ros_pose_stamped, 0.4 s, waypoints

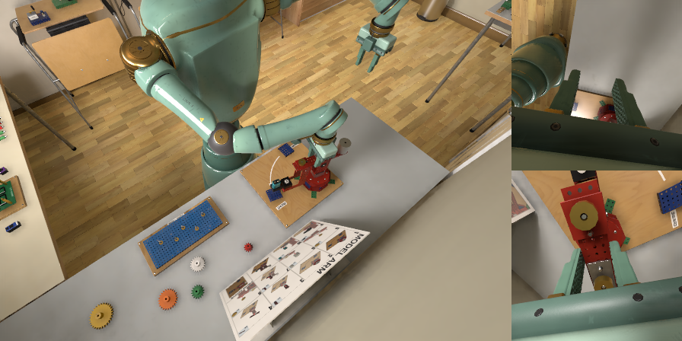R 516 15 198, 0 0 -100, -93 37 0, 33. L 424 379 323, 0 0 -100, 100 -9 0, 42. Base. Camera 703 -434 913, -36 34 -87, 70 71 -1
right_pose: {position: {x: 0.5163, y: 0.0154, z: 0.1985}, orientation: {x: -0.562, y: 0.827, z: 0.001, w: 0.000}}
right_gripper: {position: 0.0331}
left_pose: {position: {x: 0.4241, y: 0.3787, z: 0.3234}, orientation: {x: -0.737, y: -0.676, z: -0.001, w: 0.001}}
left_gripper: {position: 0.0423}
base: {forward: 0.0000, left: 0.0000, turn_left: 0.000}

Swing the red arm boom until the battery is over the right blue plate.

right_pose: {position: {x: 0.5170, y: 0.0164, z: 0.1980}, orientation: {x: -0.554, y: 0.832, z: -0.003, w: 0.003}}
right_gripper: {position: 0.0561}
left_pose: {position: {x: 0.4244, y: 0.3786, z: 0.3233}, orientation: {x: -0.737, y: -0.676, z: -0.001, w: 0.001}}
